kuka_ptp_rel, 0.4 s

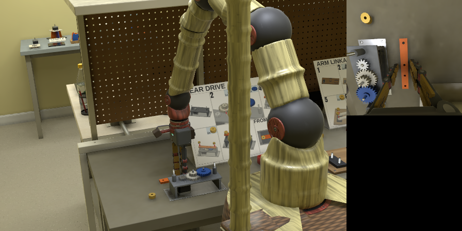R joints -6 27 31 97 0 26 104, 555 57 21, -2 0 -100, 99 -14 -2, 36. Torso joints 242. Base. Camera -763 663 783, 86 -38 -35, -42 -91 -5

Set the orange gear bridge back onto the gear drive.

PTP_REL {A1 -0.04, A2 0.16, A3 0.08, A4 -0.11, A5 -0.04, A6 -0.22, A7 0.09}
GRIP(14.4)
